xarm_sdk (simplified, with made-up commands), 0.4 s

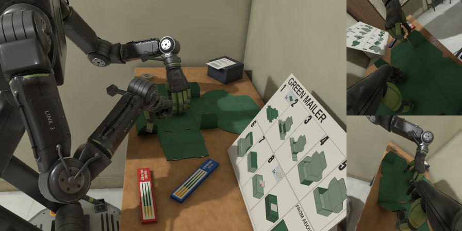R 349 -88 853, 7 10 -99, 53 84 12, 29, tips 17 17 106, 16 78 108, 6 43 74, -10 40 66, -22 39 60. L 449 72 817, 1 -1 -100, -5 100 -1, 61, tips 15 -8 124, 21 -85 125, 4 -84 125, -12 -85 122, -28 -87 109. Base. Camera 188 -946 1422, 21 83 -52, 97 -24 2
right.set_servo_cartesian([349.3, -88.4, 852.6, 173.0, 0.2, 148.0])
right.set_gripper_position(253)
right.move_thumb(17.1, 17.3, 106.4)
right.move_index(15.8, 78.4, 107.9)
right.move_middle(6.3, 43.4, 74.4)
right.move_ring(-10.0, 40.1, 66.4)
right.move_little(-21.5, 39.2, 59.9)
left.set_servo_cartesian([449.3, 72.4, 817.0, -179.7, 0.6, -177.3])
left.set_gripper_position(542)
left.move_thumb(14.6, -8.1, 124.1)
left.move_index(20.9, -84.8, 125.2)
left.move_middle(4.2, -83.7, 125.0)
left.move_ring(-12.2, -85.4, 121.8)
left.move_little(-27.6, -87.0, 108.9)
base.move(0.0, 0.0, 0.0)

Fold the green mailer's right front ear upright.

right.set_servo_cartesian([350.8, -51.4, 858.0, 173.0, 0.1, 148.0])
right.set_gripper_position(254)
right.move_thumb(16.0, 16.3, 106.4)
right.move_index(15.7, 78.5, 107.9)
right.move_middle(6.3, 43.4, 74.5)
right.move_ring(-10.1, 40.1, 66.6)
right.move_little(-21.0, 38.5, 59.1)
left.set_servo_cartesian([447.5, 74.3, 807.8, -180.1, 0.0, -177.1])
left.set_gripper_position(550)
left.move_thumb(16.6, -9.2, 125.0)
left.move_index(20.9, -83.9, 126.2)
left.move_middle(3.5, -87.2, 126.1)
left.move_ring(-12.1, -85.0, 121.0)
left.move_little(-27.5, -86.9, 109.3)
base.move(0.0, -0.1, 0.0)
